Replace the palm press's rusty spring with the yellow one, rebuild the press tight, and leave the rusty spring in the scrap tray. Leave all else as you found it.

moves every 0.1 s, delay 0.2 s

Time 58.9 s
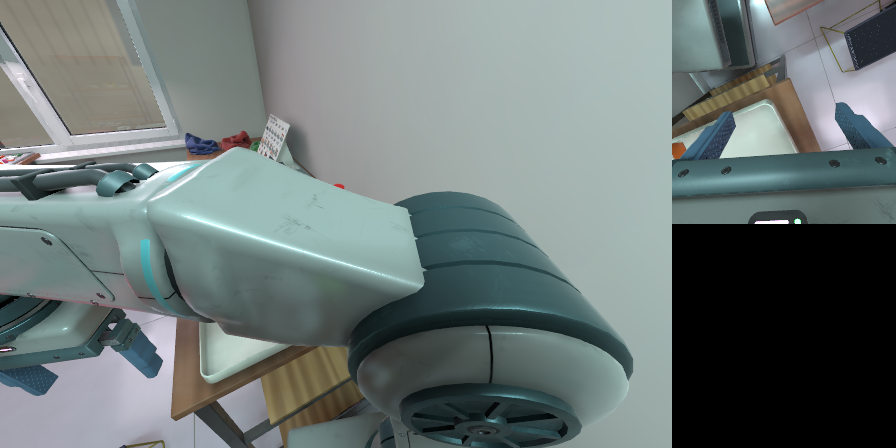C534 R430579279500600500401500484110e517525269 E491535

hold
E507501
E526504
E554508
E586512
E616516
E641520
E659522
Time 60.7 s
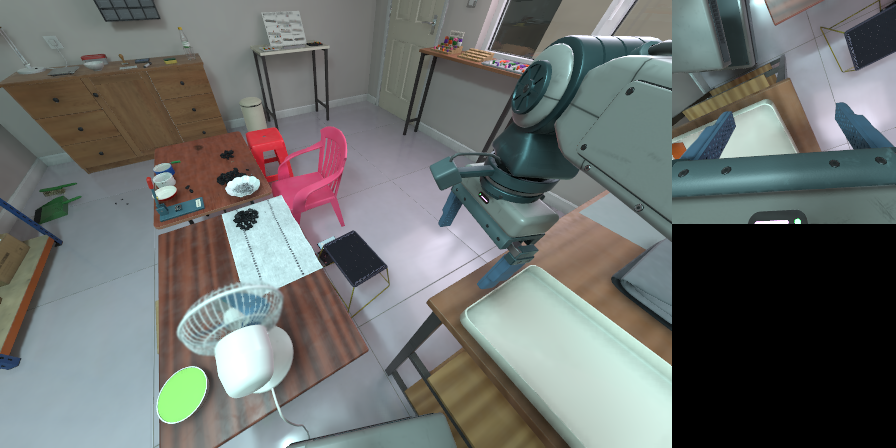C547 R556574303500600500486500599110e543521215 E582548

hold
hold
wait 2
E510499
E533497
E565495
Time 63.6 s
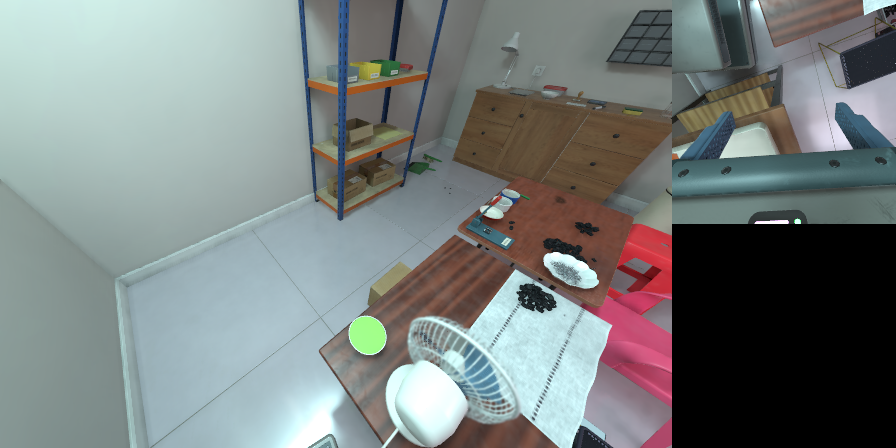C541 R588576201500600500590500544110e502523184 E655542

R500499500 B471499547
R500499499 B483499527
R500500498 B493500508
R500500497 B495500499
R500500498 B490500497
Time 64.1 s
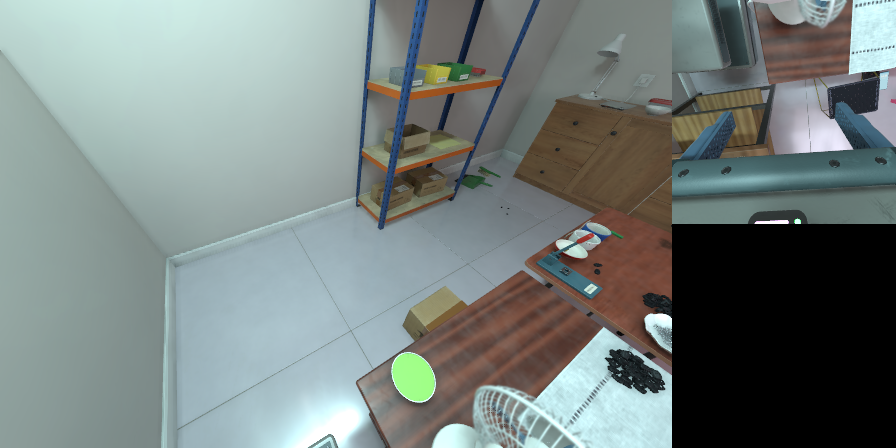C542 R588576201500600499590500544110e501523186 E655542

B483500499
B477500500
B470500501
B464500501
B458500501
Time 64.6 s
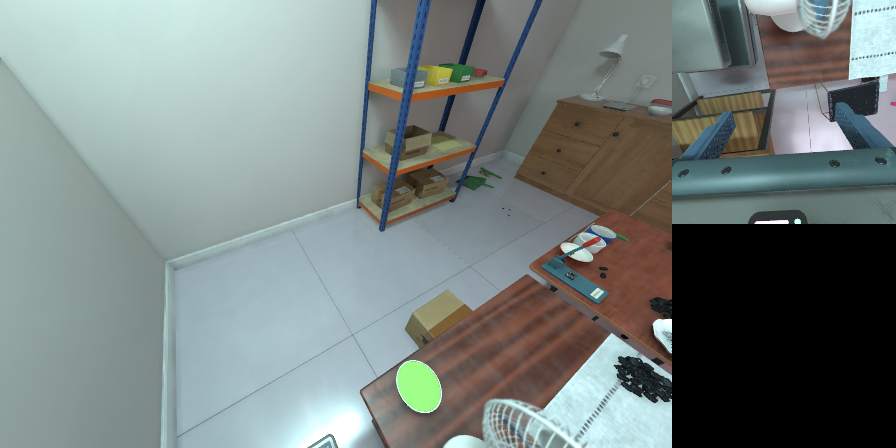C541 R588576201500600500590500544110e502523185 E655542

B454500501
B449500501
B444500501
B439500500
B435500500
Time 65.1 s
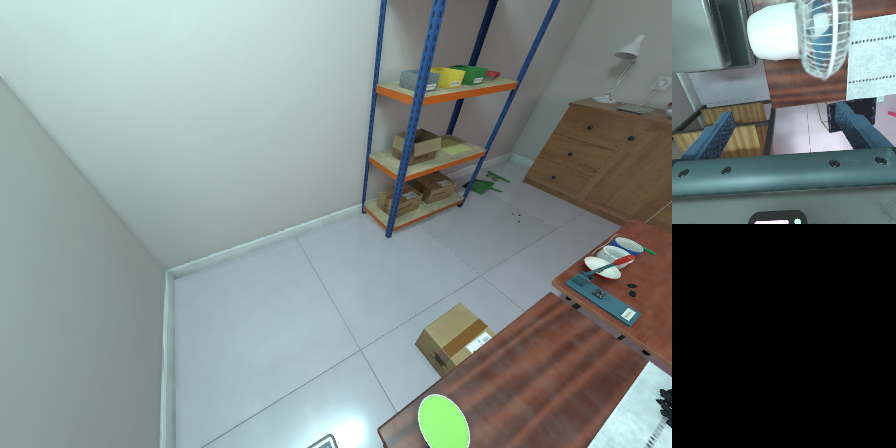C541 R588576201500600500590500544110e502523184 E655542

B432500500
B429500501
B427500501
B424500501
R500500500 B423500501
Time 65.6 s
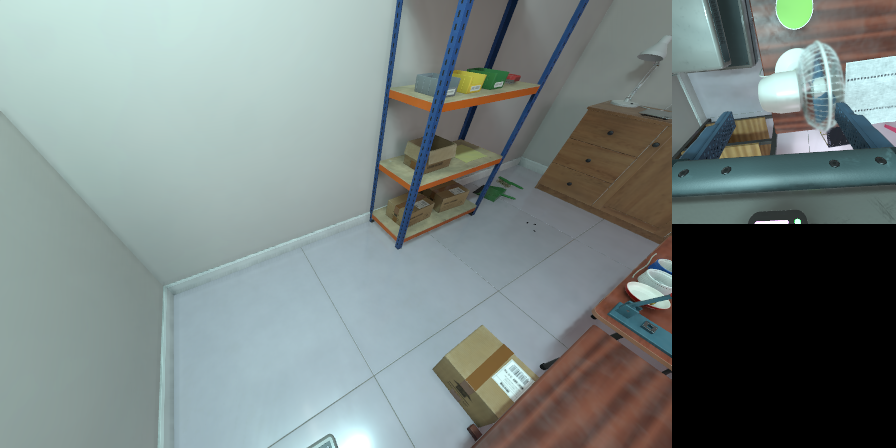C541 R588576201500600500590500544110e503523183 E655542

B421500501
B421500500
B421500500
B422500500
B423500501
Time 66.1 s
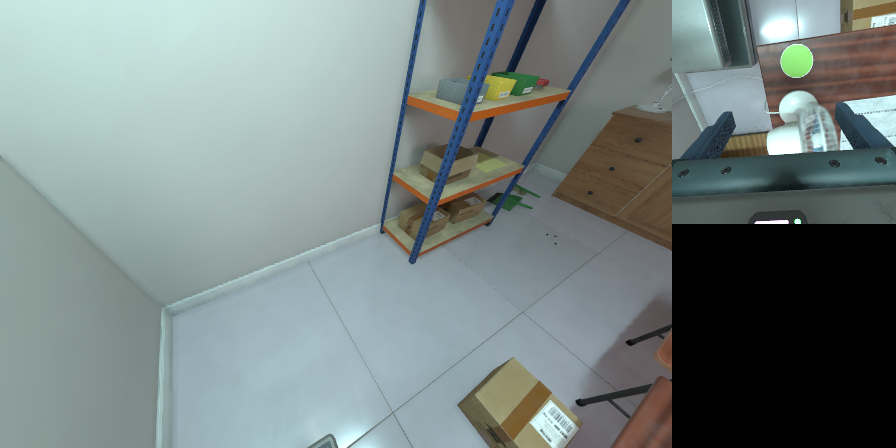C541 R588576201500600500590500544110e503523183 E655542

B424500501
B426500501
B428500500
B431500500
B435500500
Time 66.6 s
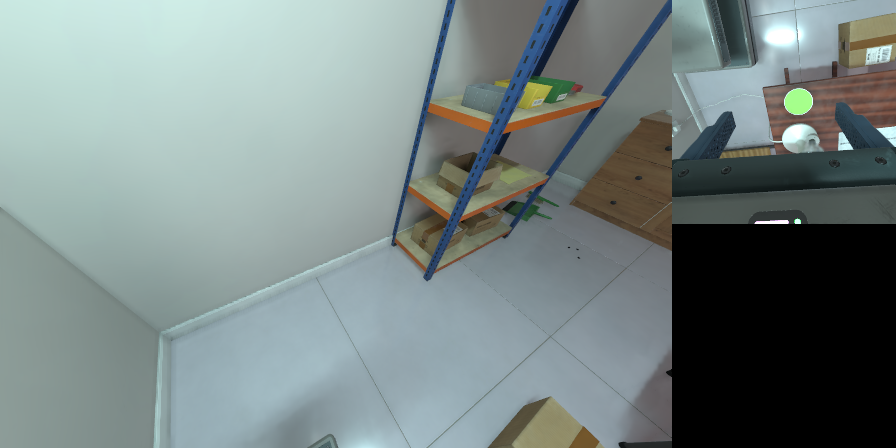C541 R588576201500600500590500544110e503523183 E655542

B439500501
B443500501
B448500501
B453500500
B458500500
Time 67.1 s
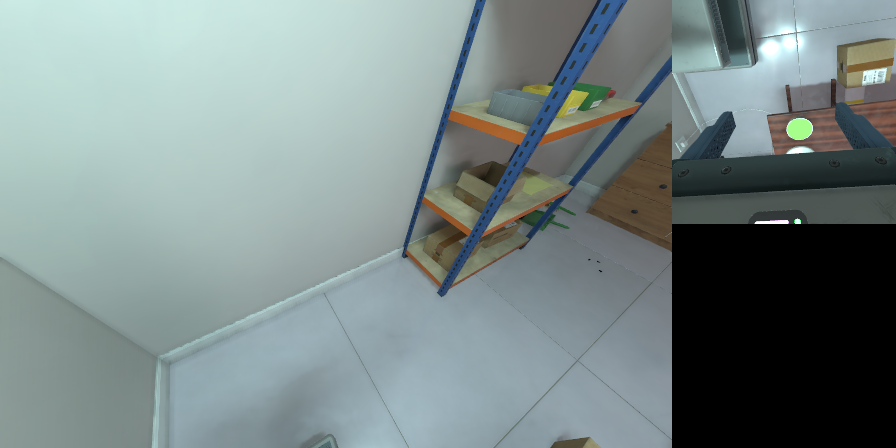C541 R588576201500600500590500544110e502523184 E655542

B463500500
B469500500
B476500500
B482500500
B488500500
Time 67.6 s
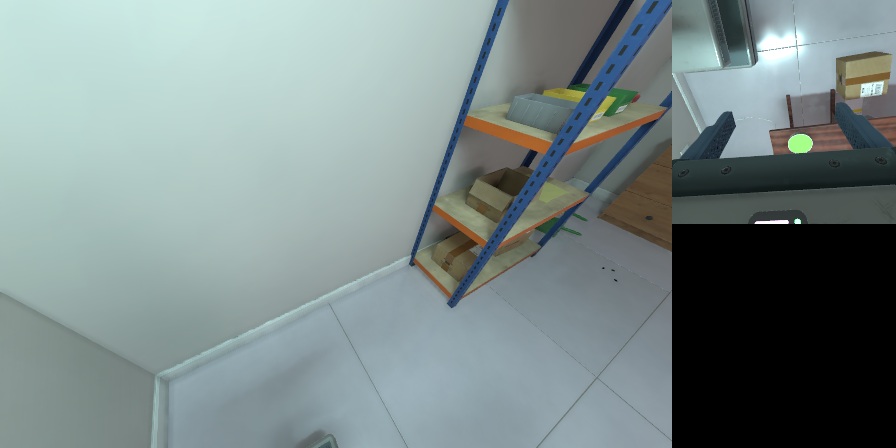C541 R588576201500600500590500544110e502523185 E655542

hold
hold
hold
hold
R500500499
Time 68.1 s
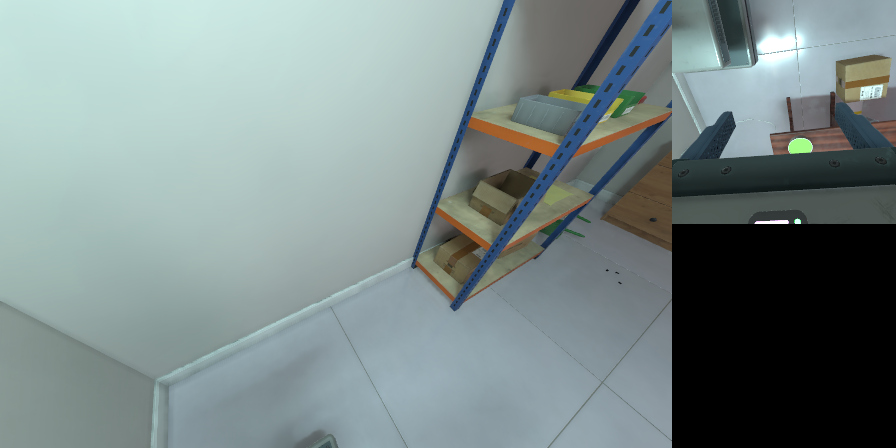C541 R588576201500600500590500544110e501523186 E655542

B499500501
B499500502
B500500503
R500500499 B500500504
R500500498500501500500 B500500505
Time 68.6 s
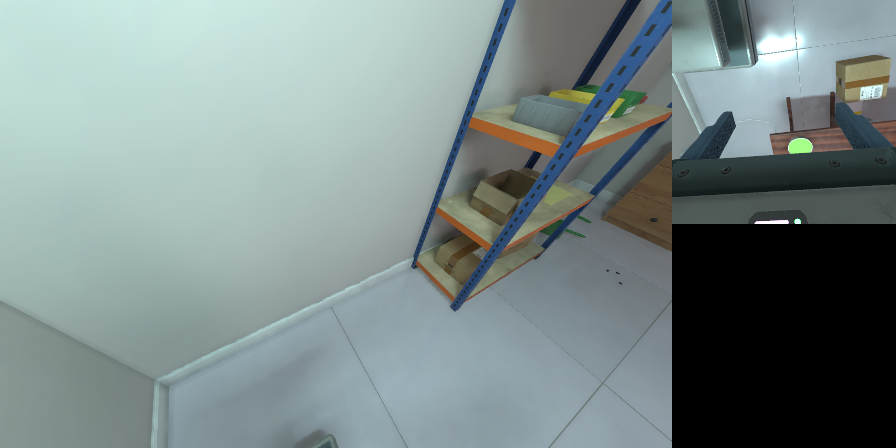C541 R588576201500600500590500544110e501523186 E655542

R499500498 B500500505
R500499497 B500500506
R500499496500501500500 B500500506
R500500496 B500500507
R500500495500501500500 B500500508
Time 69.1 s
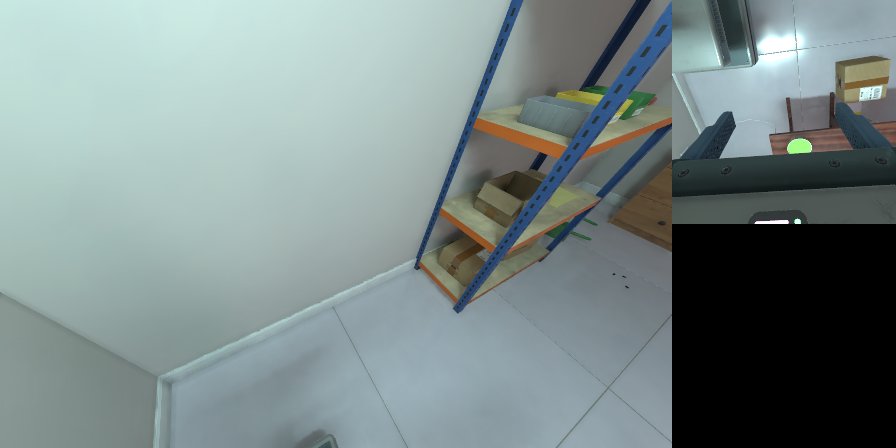C541 R588576200500600500590500543110e501523186 E655542

R500500495500501500500 B500500508
R500500495500502500500 B500500509
R500500493500502500500 B500500509
R500500492500502500500 B500500510
R499500493500502500500 B500500510
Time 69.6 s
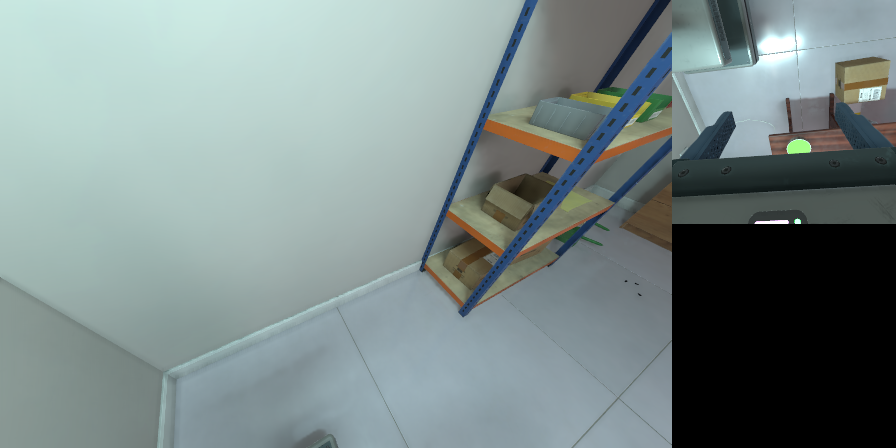C541 R588576197500600500591500540110e501523186 E655542

R499500493500502500500 B500500511
R500500492500502500500 B500500512
R500500492500502500500 B500500513
R500500492500502500500 B500500513
R499500491500502500500 B500500513
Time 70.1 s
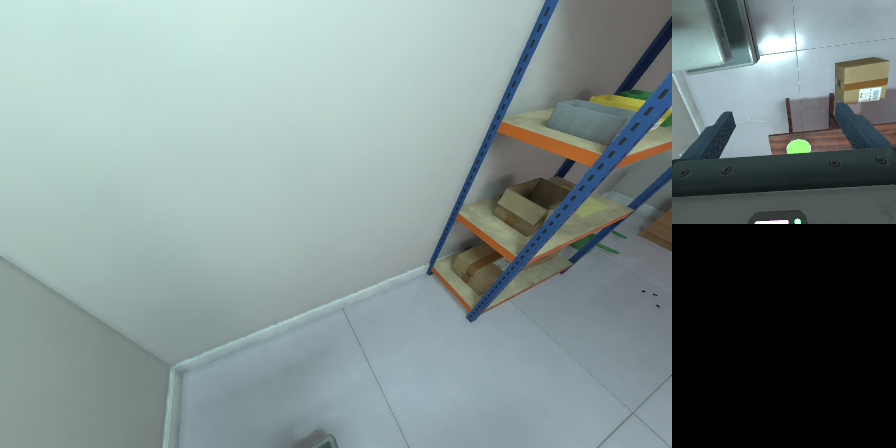C541 R588576194500600500593500537110e500523185 E655542

R499500489500503500500 B500500514
R499500489500503500500 B500500515
R499499489500503500500 B500500515
R499499489500503500500 B500500516
R499500488500503500500 B500500516
